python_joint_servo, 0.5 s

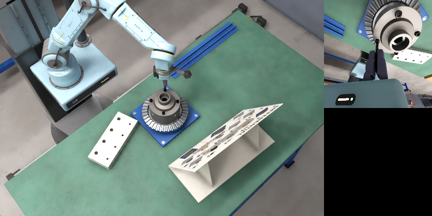R joints -51 30 -35 91 -140 -76 -14, 524 237 186, 0 -1 -100, 73 -69 1, 5. Torso joints 489. Base. Camera 1176 -290 1453, -39 30 -87, 66 75 -4
arm.servo_j([-0.889, 0.532, -0.616, 1.589, -2.448, -1.325, -0.244])
arm.gripper.move(0.005)
torso.move(0.489)
base.move(0.000, 0.000, 0.000)

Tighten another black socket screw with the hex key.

arm.servo_j([-0.970, 0.565, -0.754, 1.600, -2.352, -1.348, 0.367])
arm.gripper.move(0.000)
